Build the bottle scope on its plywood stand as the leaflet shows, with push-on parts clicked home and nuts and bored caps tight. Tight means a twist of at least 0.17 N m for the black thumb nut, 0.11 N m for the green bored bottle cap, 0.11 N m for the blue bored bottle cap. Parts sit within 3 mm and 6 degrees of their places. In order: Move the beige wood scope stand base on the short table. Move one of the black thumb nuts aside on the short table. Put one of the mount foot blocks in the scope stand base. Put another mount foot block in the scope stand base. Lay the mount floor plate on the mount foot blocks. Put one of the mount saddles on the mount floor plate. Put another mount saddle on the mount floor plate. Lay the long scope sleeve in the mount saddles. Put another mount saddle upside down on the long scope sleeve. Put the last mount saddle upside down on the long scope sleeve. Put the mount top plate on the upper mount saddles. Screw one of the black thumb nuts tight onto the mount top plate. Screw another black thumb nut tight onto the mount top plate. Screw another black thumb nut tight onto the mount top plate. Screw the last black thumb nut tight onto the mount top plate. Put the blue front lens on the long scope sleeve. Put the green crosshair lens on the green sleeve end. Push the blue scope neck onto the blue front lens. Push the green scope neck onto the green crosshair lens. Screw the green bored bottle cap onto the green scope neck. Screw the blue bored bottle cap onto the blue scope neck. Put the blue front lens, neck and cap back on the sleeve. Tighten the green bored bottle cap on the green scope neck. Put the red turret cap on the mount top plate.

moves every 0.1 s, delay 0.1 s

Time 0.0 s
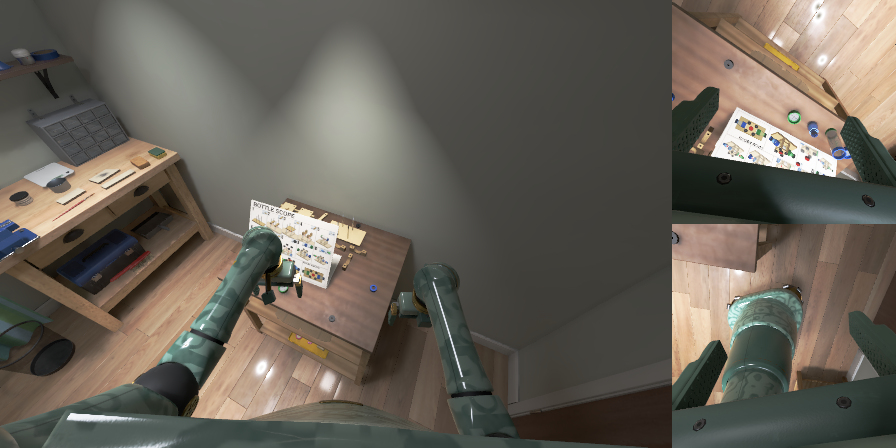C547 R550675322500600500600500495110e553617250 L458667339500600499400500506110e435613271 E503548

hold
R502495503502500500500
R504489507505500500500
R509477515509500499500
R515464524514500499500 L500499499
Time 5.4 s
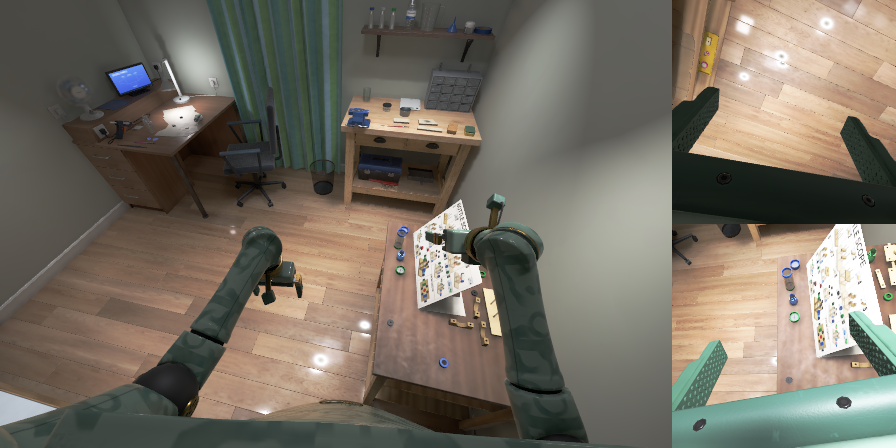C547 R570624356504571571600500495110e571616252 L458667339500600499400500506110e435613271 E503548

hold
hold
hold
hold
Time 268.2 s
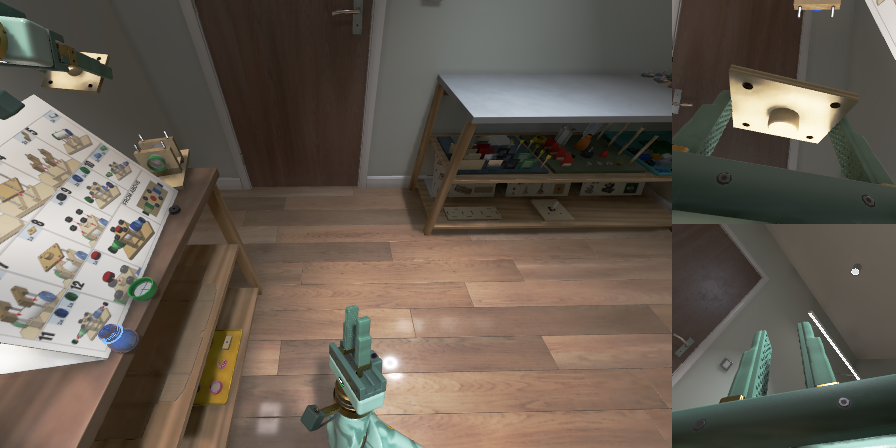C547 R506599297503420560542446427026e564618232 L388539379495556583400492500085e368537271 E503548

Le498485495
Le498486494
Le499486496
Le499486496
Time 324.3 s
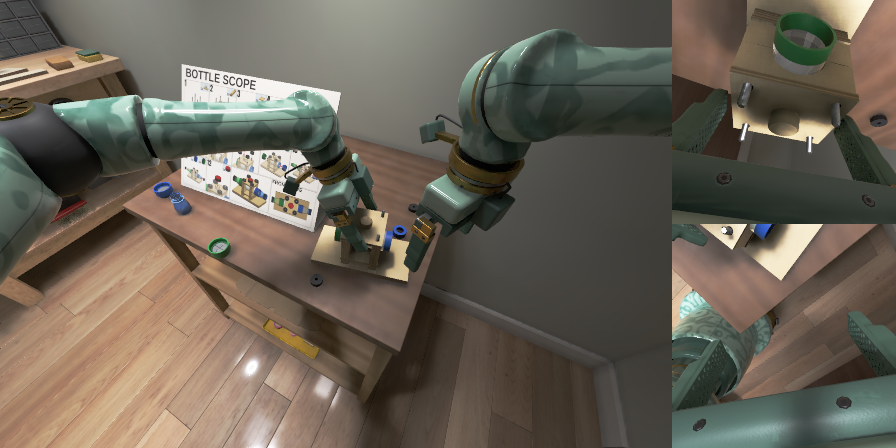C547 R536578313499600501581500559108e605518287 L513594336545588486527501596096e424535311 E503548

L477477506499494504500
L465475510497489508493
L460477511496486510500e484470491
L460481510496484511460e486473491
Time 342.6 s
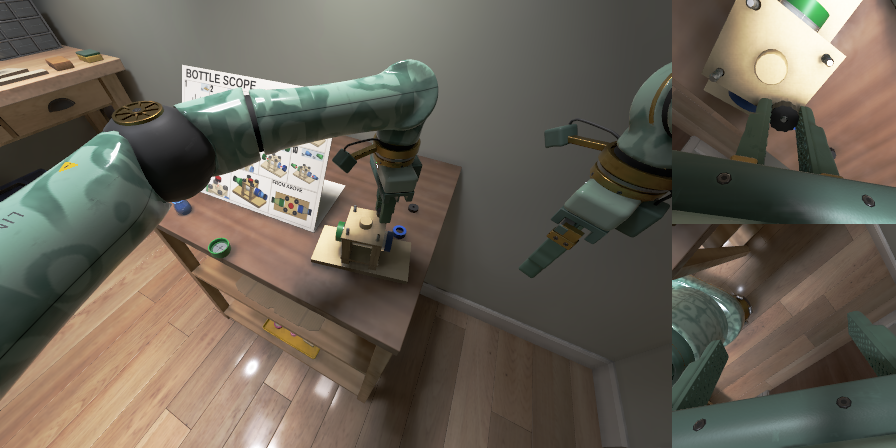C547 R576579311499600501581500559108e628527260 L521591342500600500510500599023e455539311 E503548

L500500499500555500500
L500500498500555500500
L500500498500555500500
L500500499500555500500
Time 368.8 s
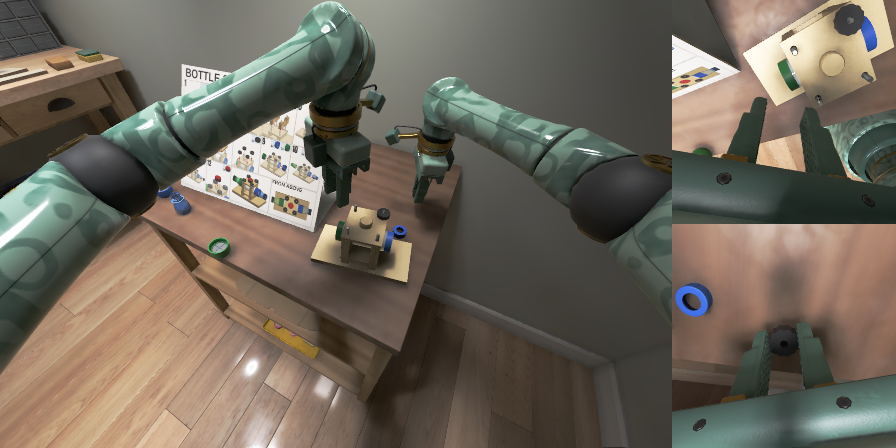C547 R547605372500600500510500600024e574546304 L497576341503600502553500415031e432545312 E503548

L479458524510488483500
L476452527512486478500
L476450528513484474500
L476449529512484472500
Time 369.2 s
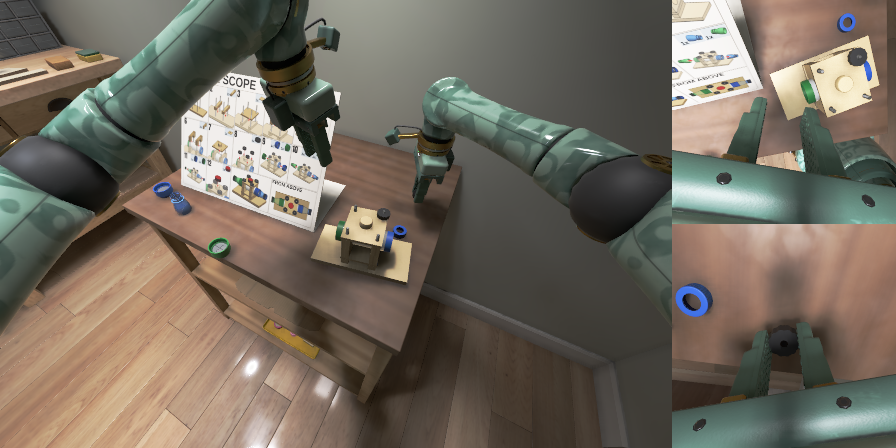C547 R547605372500600500510500600024e574546304 L488558352529594520568495427031e418546310 E503548

L476447529510485471500
L475448527508487473500
L476451525506489476500
L482463519505492482500
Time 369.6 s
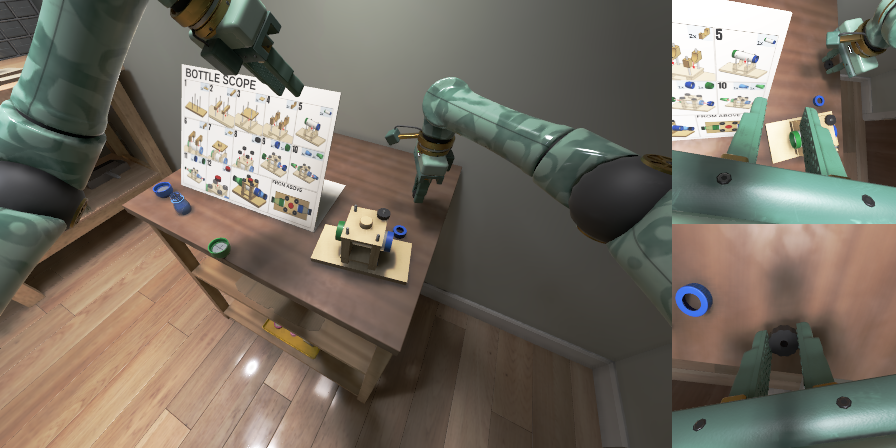C547 R547605372500600500510500600024e574546304 L478536365556572541576474440031e411549308 E503548

L489476512503495489500
L495488506502498494500
hold
hold
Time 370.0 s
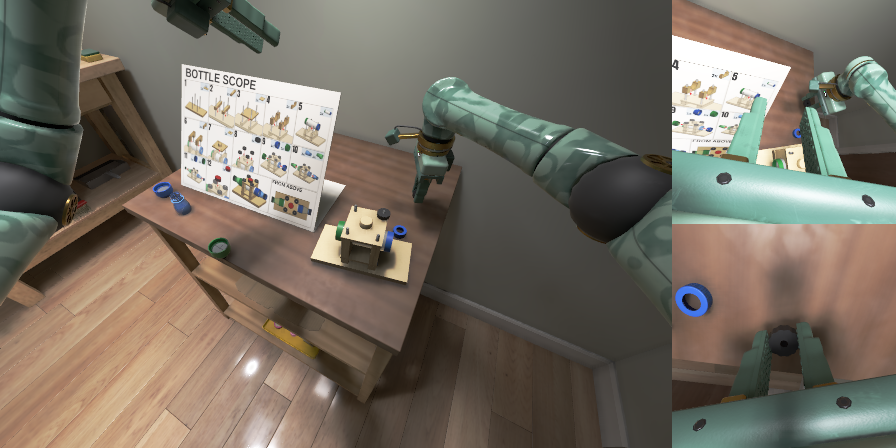C547 R547605372500600500510500600024e574546304 L473527370563561547575465444031e410549307 E503548

hold
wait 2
L501499499
hold
hold
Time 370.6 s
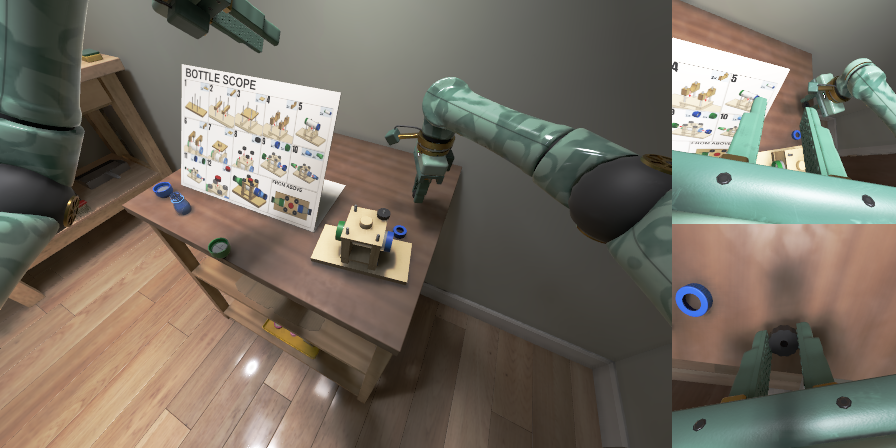C547 R547605372500600500510500600024e574546304 L474527370564561547575465444031e410549307 E503548

hold
Re501495500
Re501490500
R500499499e500488500
Re499488500
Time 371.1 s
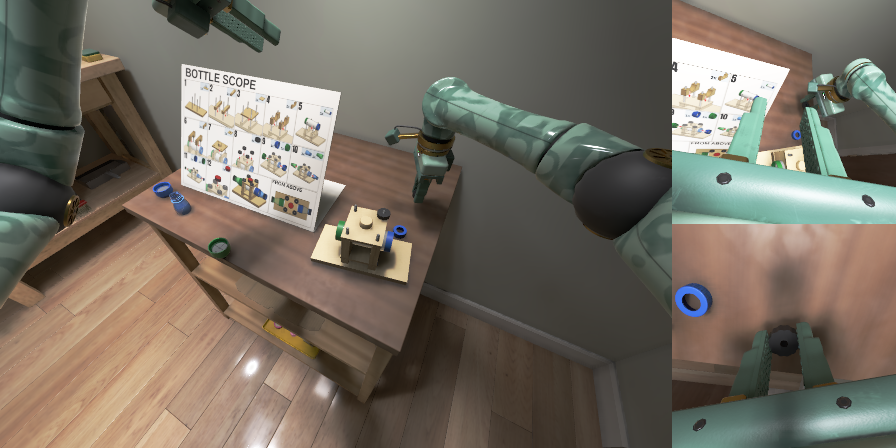C547 R547605371500600500510500600024e574544305 L474527370564561547575465444031e410549307 E503548

L500500499
Re499494500 L500500499
hold
hold
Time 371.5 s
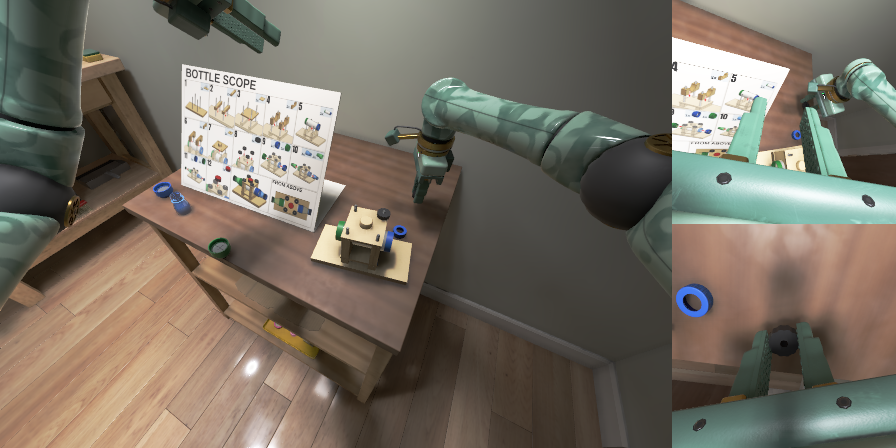C547 R547606371500600500510500600024e574541305 L474527370564561547575465444031e410549307 E503548

hold
hold
R499496497500495500500
R499491492500490500500
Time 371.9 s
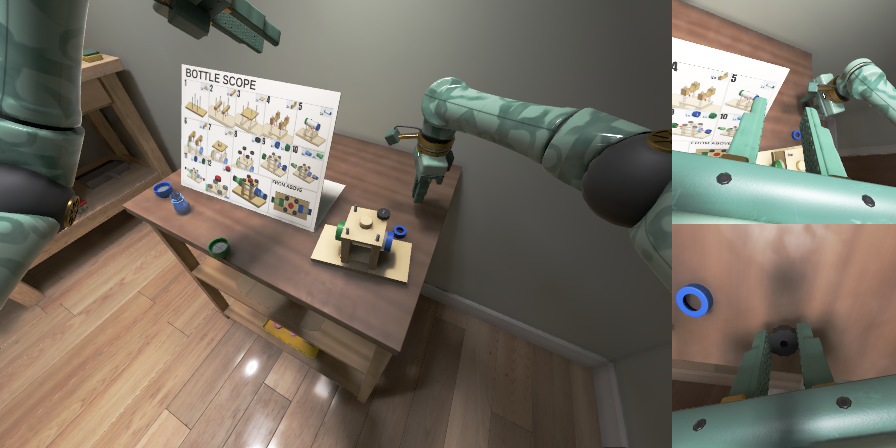C547 R547605371500600500509500600024e574540305 L474527370564561547575465444031e410549307 E503548

R498484486500482500500
R497478481500475500500
R496474478500470500500
R496473476500467500500
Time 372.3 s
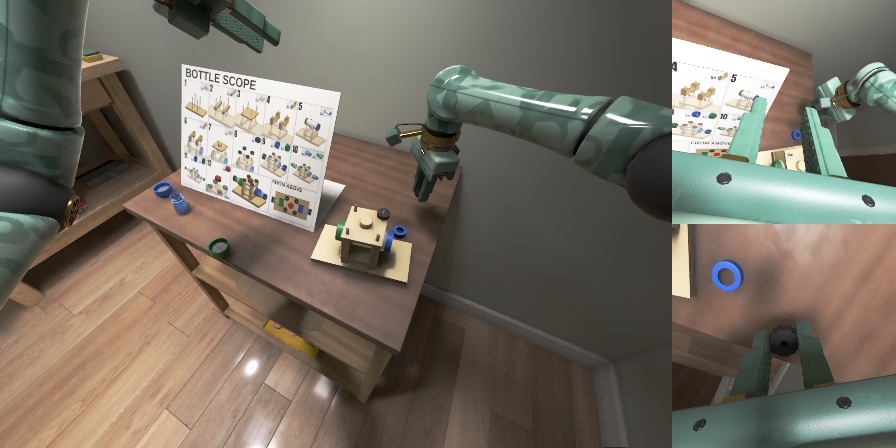C547 R545597364500600501472500596024e584535302 L474527370564561547575465444031e410549307 E503548

R496472475499466500500
R496472475499467500500e515485492
R495474475499466500500
R495476474499466500500
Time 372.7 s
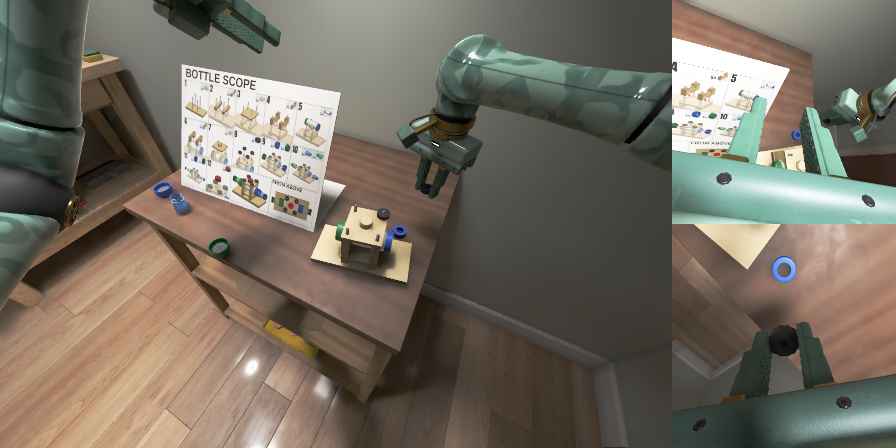C547 R544585353500600500428500570024e591530298 L474527370564561547575465444031e410549307 E503548

R495483476499466500500
R494490478499466500500
R492495479499467500500
R491498479500467500500
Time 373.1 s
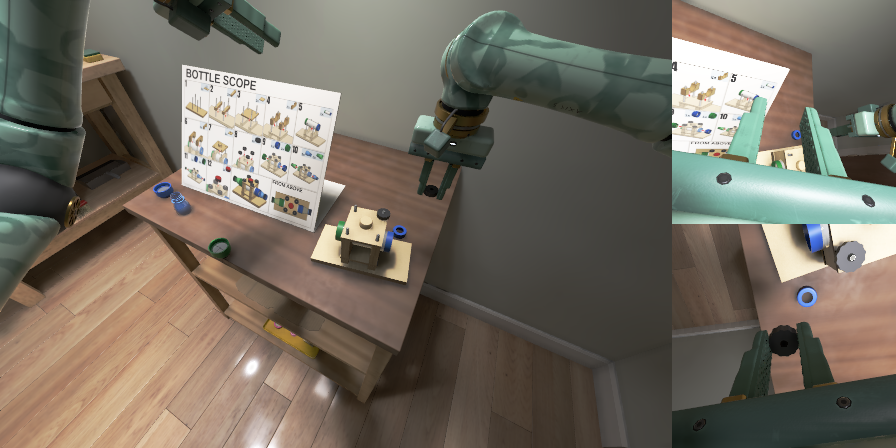C547 R541580345500600500405500532024e595529296 L474527370564561547575465444031e410549307 E503548

R489499481500466500500
R487499484499466500500
R484500487499467500500
R482500489500467500500
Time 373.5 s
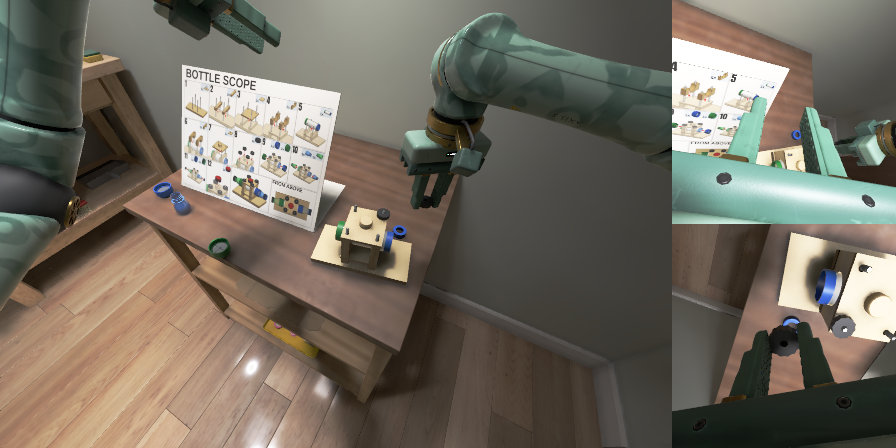C547 R535580337500600499403500474024e595533297 L474527370564561547575465444031e410549307 E503548

R480499491500467500500
R478500493500467500500
R475500495500467500500
R473500495500467501500
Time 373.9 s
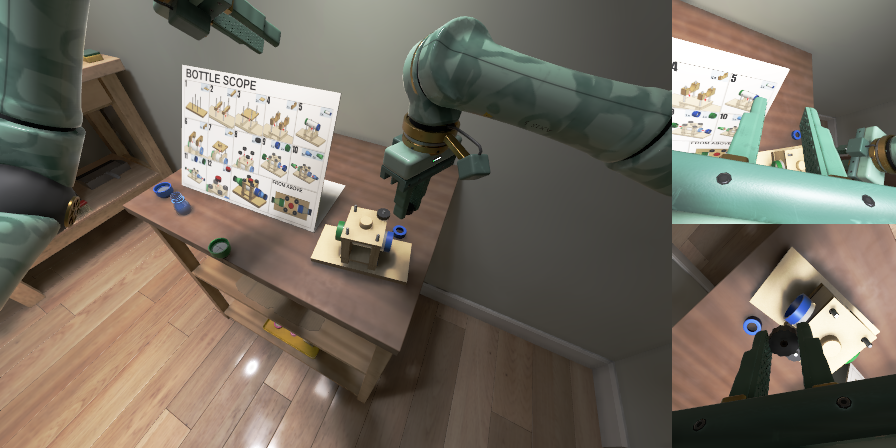C547 R525580334501600499428500430024e588537300 L474527370564561547575465444031e410549307 E503548

R471500496500467501500
R469500497500467500500
R468500497500467500500
R469500497500468501500
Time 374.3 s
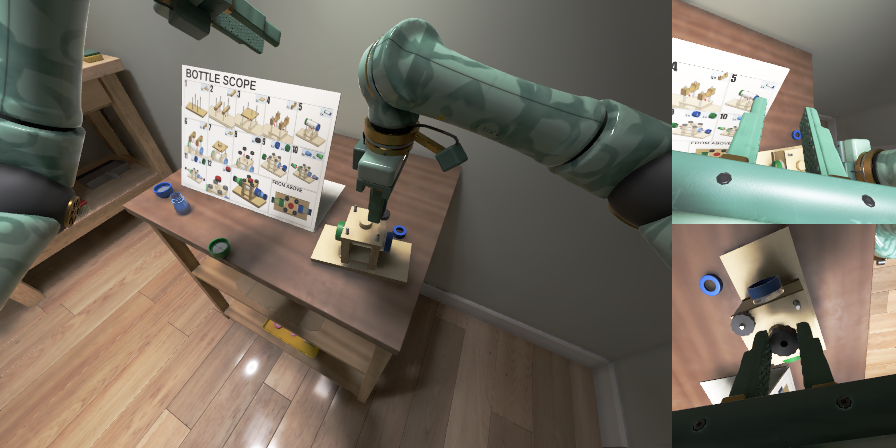C547 R514580332501600498466499406024e580540303 L474527370564561547575465444031e410549307 E503548

R474502497500472501500
R480504497501478501500
R488509498501487500500
R495513499
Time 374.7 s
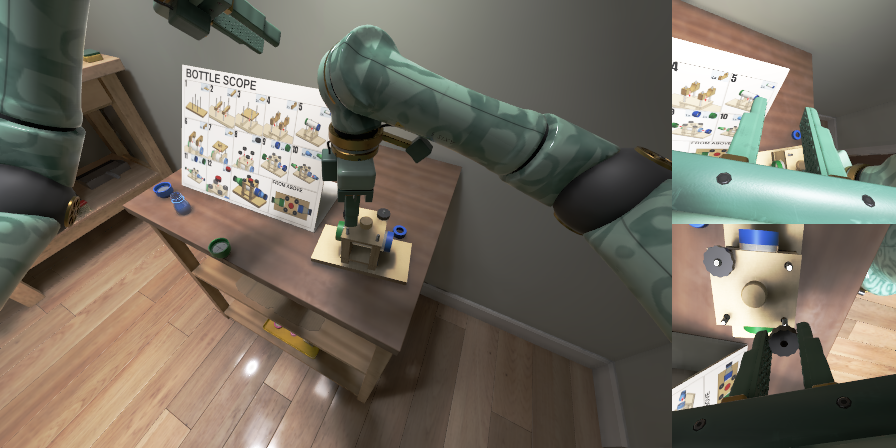C547 R503582331500600498504498400024e569545306 L474527370564561547575465444031e410549307 E503548

R499509500
hold
R500499499
hold
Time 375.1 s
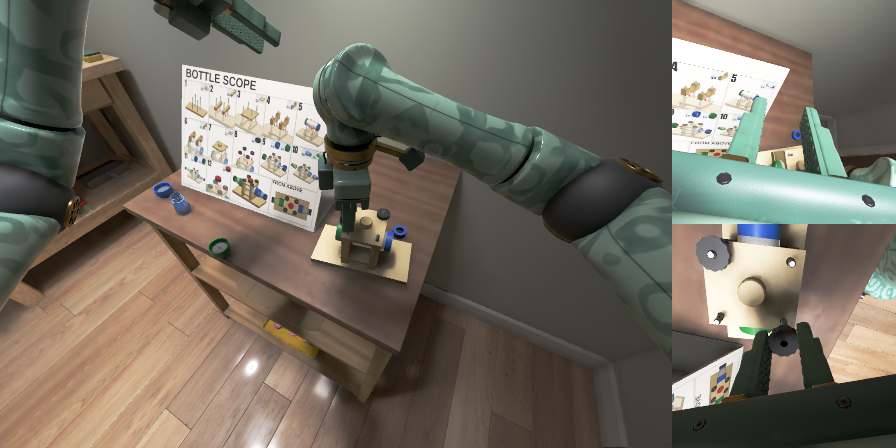C547 R503585332500600499505499400024e567548306 L474527370564561547575465444031e410549307 E503548

R500500499
R501503499500499500500
R502506499
R501507499501499500500
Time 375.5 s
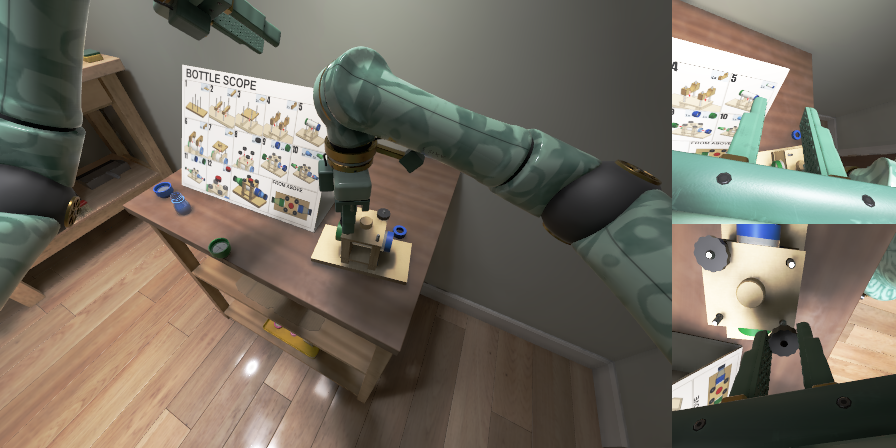C547 R503586331501600499506499400024e568548305 L474527370564561547575465444031e410549307 E503548

R500507499
R500506499
R501505499
hold
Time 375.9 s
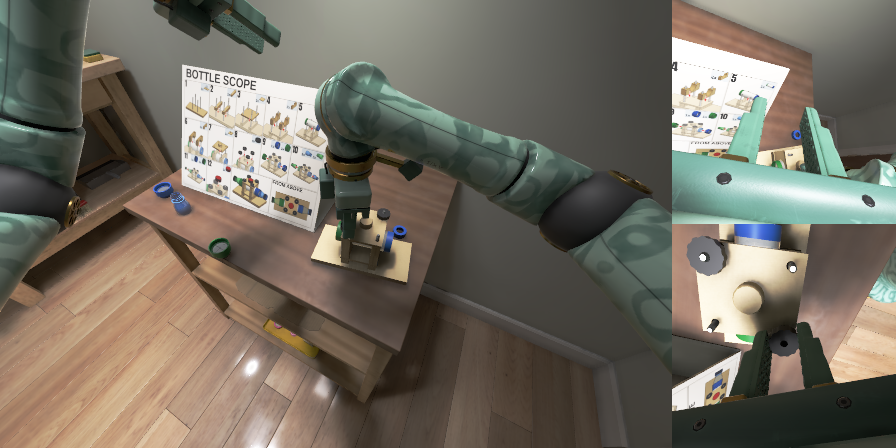C547 R503589331501600499507499400024e568552305 L474527370564561547575465444031e410549307 E503548

hold
hold
R500503499
R500506499500504500500
R500504500500524500500
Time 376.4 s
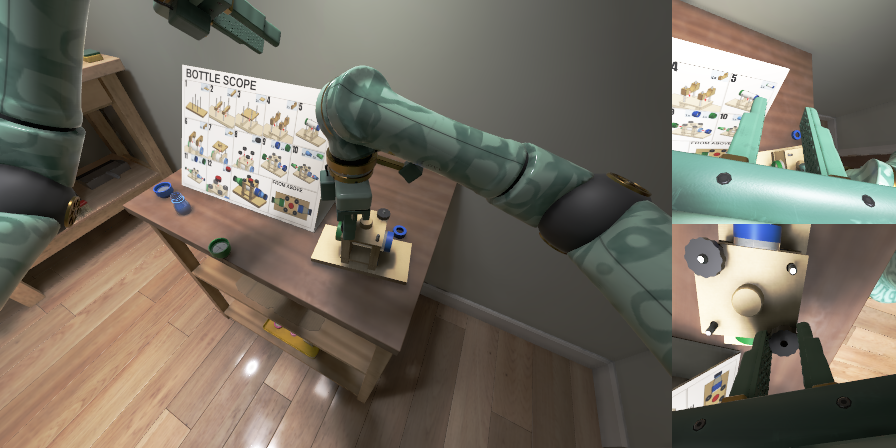C547 R503590331501600500506500400024e568552305 L474527370564561547575465444031e410549307 E503548

R500501499500546500500
R501500499500556500500
R501500499500557500500
R501500499500557500500
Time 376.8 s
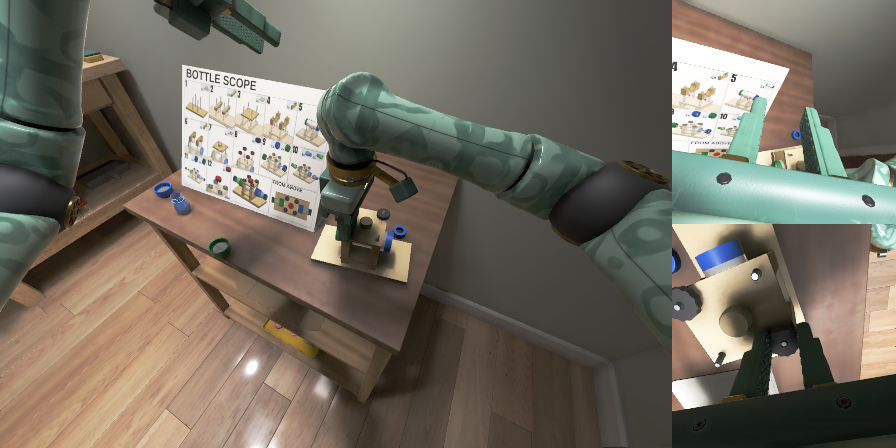C547 R503591331500600499451499413024e570547305 L474527370564561547575465444031e410549307 E503548

R501500499500557500500
R501500499500557500500
R501500499500557500500
R501500499500557500500
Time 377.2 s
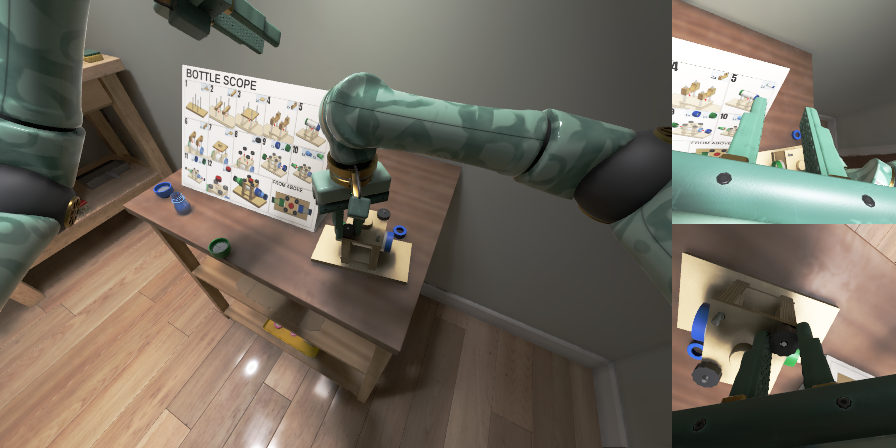C547 R503591331500600500402500482024e571539305 L474527370564561547575465444031e410549307 E503548

R501500498500557500500
R501500498500557500500
R500500498500557500500
R500500498500557500500
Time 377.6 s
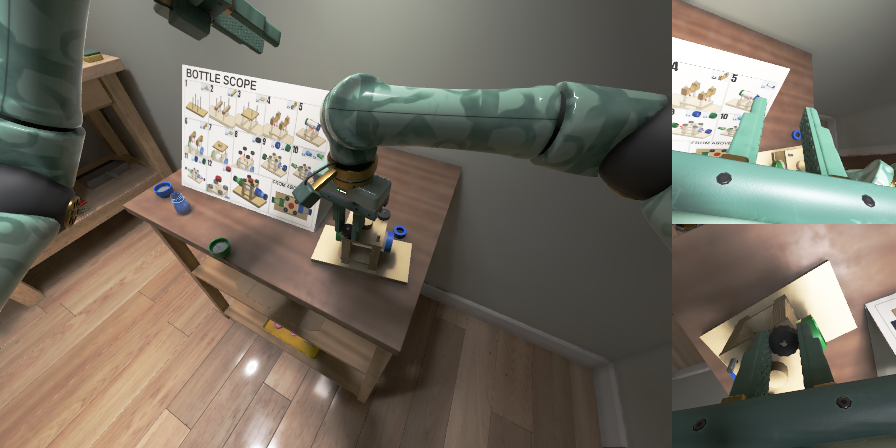C547 R503591331500600500430500571024e571528305 L474527370564561547575465444031e410549307 E503548

R500500498500557500500
R500500498500557500500
R500500498500557500500
R499500498500557501500
